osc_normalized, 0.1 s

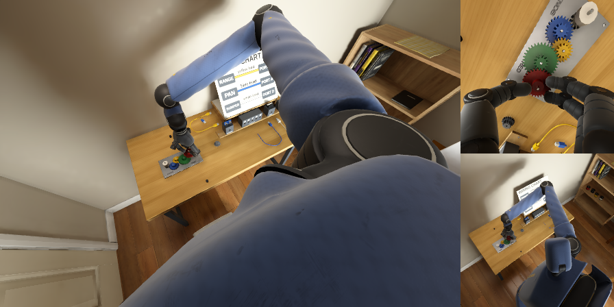R 621 -184 60, 3 1 -100, 95 32 3, 22, tips 0 -21 157, 15 23 159, -15 23 159. Base. Camera 110 -52 798, 40 -34 -85, -65 -76 0

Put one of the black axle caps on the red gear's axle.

[-0.030, 0.003, 0.046, 0.000, 0.000, 0.000, 0.69, 0.000, -0.008, -0.001, 0.000, 0.011, -0.001, 0.000, 0.010, 0.000, 0.000, 0.000, 0.000]
